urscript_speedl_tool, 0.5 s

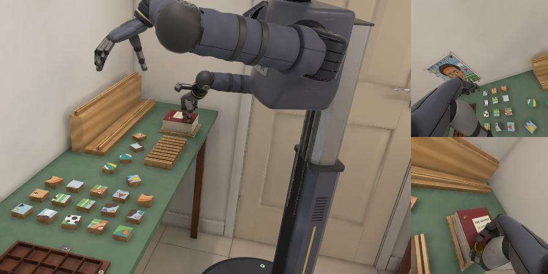R -29 612 1483, 0 100 0, -46 0 89, 10, tips 18 29 124, 15 62 125, 7 45 70, -10 42 62, -21 40 56. L -205 288 1035, 0 100 0, 99 0 16, 96, tips 15 12 123, 21 -106 124, 4 -106 125, -13 -107 122, -28 -104 102. Base. Camera 1470, 3 42 91, 100 -8 0

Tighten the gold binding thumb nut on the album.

speedl(in_tool([0.000, 0.000, 0.000, 0.00, 0.00, 0.00]), a=5) # right
rq_move(241) # right
set_thumb([-0.036, 0.014, 0.000]) # right
set_index([0.032, -0.014, 0.000]) # right
set_middle([0.000, 0.000, 0.000]) # right
set_ring([0.000, 0.000, 0.000]) # right
set_little([0.000, 0.000, 0.000]) # right
speedl(in_tool([0.000, 0.000, 0.000, 0.00, 0.00, 0.00]), a=5) # left
rq_move(0) # left
set_thumb([0.000, 0.000, 0.000]) # left
set_index([0.000, 0.000, 0.000]) # left
set_middle([0.000, 0.000, 0.000]) # left
set_ring([0.000, 0.000, 0.000]) # left
set_little([0.000, 0.000, 0.000]) # left
set_base([0.000, 0.000, 0.000])
